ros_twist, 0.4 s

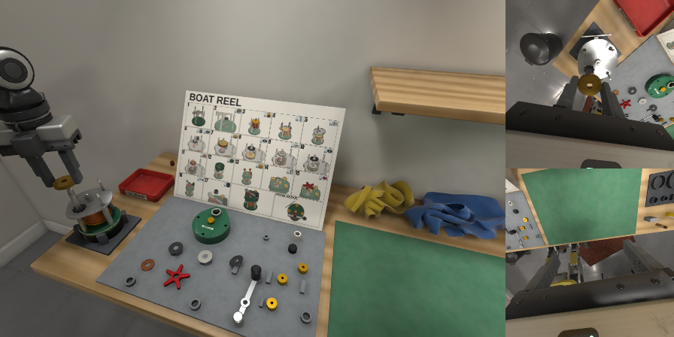R 370 -330 362, 0 0 -100, 0 -100 0, 110. L 417 474 179, 0 0 -100, 43 -90 0, 39. Base. Head 13 36. Camera 126 20 479, 79 18 -58, 23 -97 0

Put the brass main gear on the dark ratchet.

right_twist: {linear: {x: 0.000, y: 0.000, z: 0.000}, angular: {x: 0.00, y: 0.00, z: 0.00}}
right_gripper: {position: 0.110}
left_twist: {linear: {x: -0.002, y: 0.003, z: -0.036}, angular: {x: 0.00, y: 0.00, z: 0.00}}
left_gripper: {position: 0.029}
cmd_vel: {linear: {x: 0.000, y: 0.000}, angular: {z: 0.000}}
head: {pan: 0.00, tilt: 0.00}
